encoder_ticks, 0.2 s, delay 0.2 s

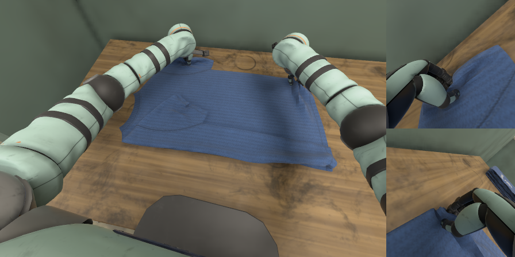R joints 75 22 -52 42 59 -109 141, 682 -224 12, 9 0 -100, 31 -95 3, 6, tips 14 34 102, 17 51 104, 4 55 103. L joints 68 28 -44 52 47 -73 73, 717 196 11, 4 1 -100, -96 -26 -4, 3, tips 14 -35 101, 18 -50 103, 4 -53 103. Torso joints 209. Base. Head 14 52. Camera 149 18 512, 46 15 -88, 24 -97 -4
2903,2299,1454,2526,2720,811,3652,6,14,34,102,17,51,104,4,55,103,2826,2367,1543,2641,2588,1222,2873,3,14,-35,101,18,-50,103,4,-53,103,209,0,0,2048,2207,2640

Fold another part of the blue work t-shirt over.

2904,2293,1453,2516,2718,819,3649,0,14,41,100,17,45,102,4,53,103,2823,2366,1543,2639,2589,1223,2872,0,14,-42,100,17,-43,102,4,-51,103,208,0,0,2048,2206,2640
